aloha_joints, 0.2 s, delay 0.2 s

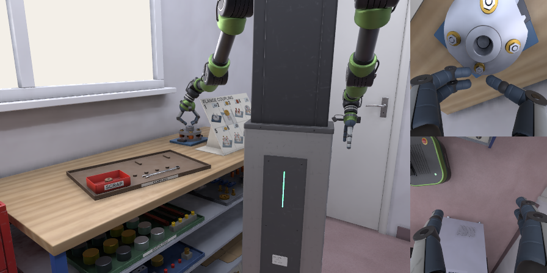R joints 0 39 37 0 -116 0, 600 -221 45, 0 0 -100, 100 0 0, 126, tips 0 -75 146, 12 74 147, -12 74 147. L joints 36 39 45 -35 -77 -88, 566 632 90, 13 -2 -99, -50 86 -8, 22, tips 0 21 130, 12 -19 131, -12 -19 131. Torso joints 816. Base. Camera -1059 -91 436, 91 35 -23, 36 -93 -1
[0.626, 0.681, 0.790, -0.619, -1.346, -1.531, 0.18, 0.000, 0.021, 0.130, 0.012, -0.019, 0.131, -0.012, -0.019, 0.131, 0.001, 0.681, 0.643, -0.001, -2.021, -0.001, 1.00, 0.000, -0.075, 0.146, 0.012, 0.074, 0.147, -0.012, 0.074, 0.147, 0.816, 0.000, 0.000, 0.000]

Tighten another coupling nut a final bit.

[0.626, 0.731, 0.764, -0.587, -1.536, -1.322, 0.18, 0.000, 0.020, 0.130, 0.012, -0.020, 0.131, -0.012, -0.018, 0.131, 0.001, 0.681, 0.642, -0.001, -2.021, -0.001, 1.00, 0.000, -0.075, 0.146, 0.012, 0.074, 0.147, -0.012, 0.074, 0.147, 0.816, 0.000, 0.000, 0.000]
